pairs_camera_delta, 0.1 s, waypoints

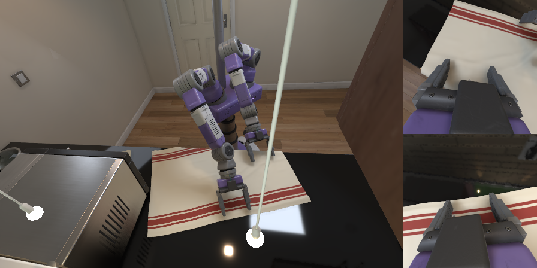R 133 289 744, 22 97 -12, -98 21 -5, 88. L 287 105 911, 26 96 -11, -96 25 -9, 90. Camera 754, -13 -72 -68

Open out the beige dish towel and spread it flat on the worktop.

R: position x=+2 y=+4 z=+3 rotation rx=-0.1 ry=+0.0 rz=-0.2 | L: position x=+0 y=+5 z=+3 rotation rx=+1.4 ry=+0.8 rz=+1.1
